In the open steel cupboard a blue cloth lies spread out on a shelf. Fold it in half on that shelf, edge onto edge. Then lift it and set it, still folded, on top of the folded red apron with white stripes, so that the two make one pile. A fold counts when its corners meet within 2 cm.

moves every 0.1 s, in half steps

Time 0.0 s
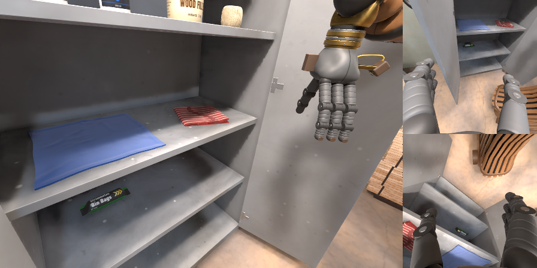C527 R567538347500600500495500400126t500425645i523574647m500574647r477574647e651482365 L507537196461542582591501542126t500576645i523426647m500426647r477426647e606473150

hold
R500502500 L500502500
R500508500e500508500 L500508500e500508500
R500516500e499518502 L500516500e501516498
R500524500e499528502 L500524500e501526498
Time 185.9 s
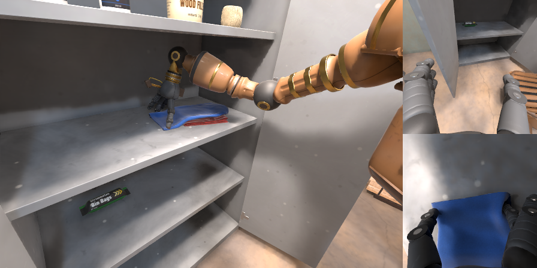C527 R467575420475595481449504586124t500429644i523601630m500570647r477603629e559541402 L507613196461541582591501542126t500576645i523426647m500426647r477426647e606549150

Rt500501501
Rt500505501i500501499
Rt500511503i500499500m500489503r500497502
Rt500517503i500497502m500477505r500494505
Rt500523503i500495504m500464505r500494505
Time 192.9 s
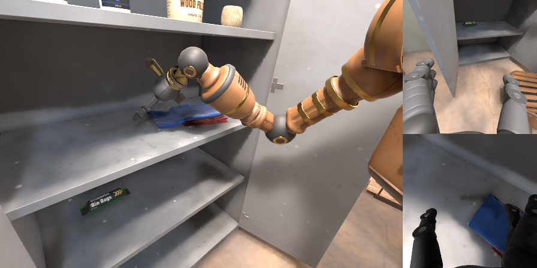C527 R462554401441564549539470587126t500424645i523603629m500574646r477603629e568563385 L507613196461542582591501542126t500576645i523426647m500426647r477426647e606549150

R528496487510532500500
R536496485510530500500
R548494484508530501500
R557494482508528501500
R566494478508524501500
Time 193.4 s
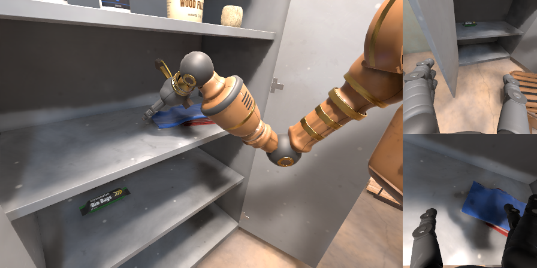C527 R475552397456559568561464571126t500424645i523603629m500574646r477603629e566571367 L507613196461542582591501542126t500576645i523426647m500426647r477426647e606549150

R575492476508520501500
R580492477510520500500
R580492477510520500500
R579492475507520500500
R579492475507520500500
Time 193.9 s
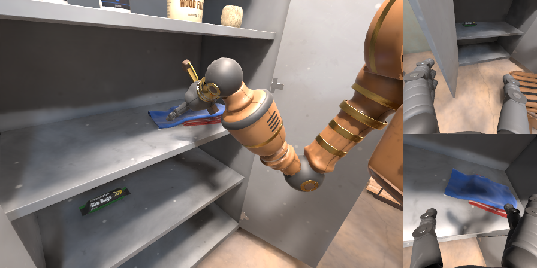C527 R497550391469553579574461555126t500424645i523603629m500574646r477603629e575579350 L507613196461542582591501542126t500576645i523426647m500426647r477426647e606549150

R579492475508520501500
R576492478508520501500
R548496487
R515500496502504499500
R498500501502502499500
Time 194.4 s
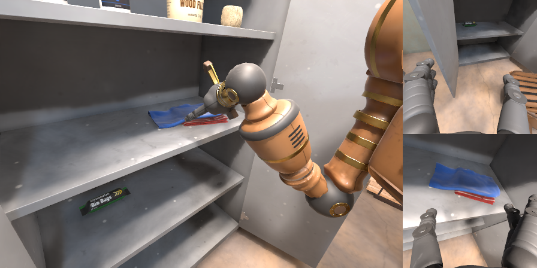C527 R510549387477549584580459545126t500424645i523603629m500574646r477603629e583581333 L507613196461542582591501542126t500576645i523426647m500426647r477426647e606549150

R498500501
hold
hold
hold
R497502500
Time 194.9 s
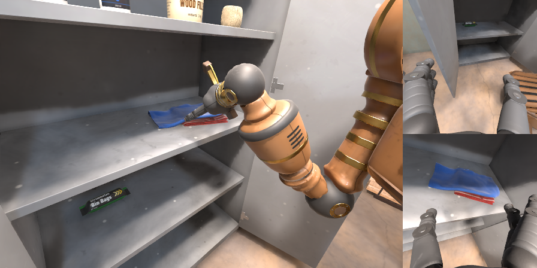C527 R509549387478549584580459545126t500424645i523603629m500574646r477603629e582581332 L507613196461542582591501542126t500576645i523426647m500426647r477426647e606549150

hold
hold
hold
hold
R500500500
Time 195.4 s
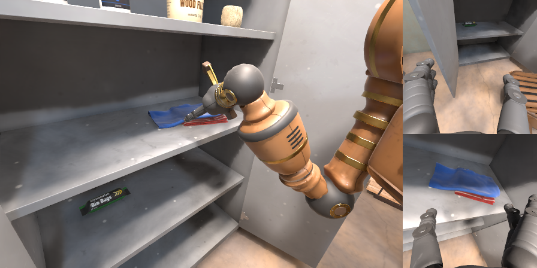C527 R509549387478549584580459545126t500424645i523603629m500574646r477603629e582581332 L507613196461542582591501542126t500576645i523426647m500426647r477426647e606549150

hold
hold
hold
hold
hold
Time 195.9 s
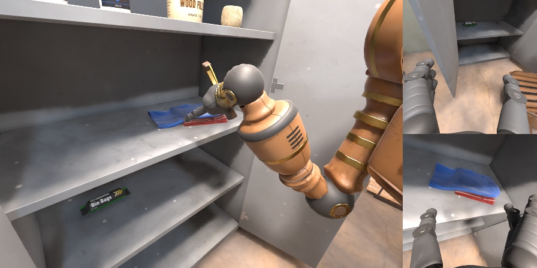C527 R509549387478549584580459545126t500424645i523603629m500574646r477603629e582581332 L507613196461542582591501542126t500576645i523426647m500426647r477426647e606549150

done
